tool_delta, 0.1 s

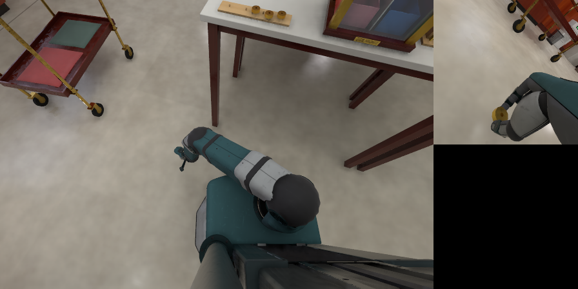R -223 1133 420, 1 100 2, -74 -1 67, 11, tips 15 28 124, 15 64 125, 7 45 63. Base. Head 0 66. Camera 1209, 0 91 41, 100 0 0

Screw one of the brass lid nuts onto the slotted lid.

R500500477500500500489t501515495i502486496m500500500 B500500500
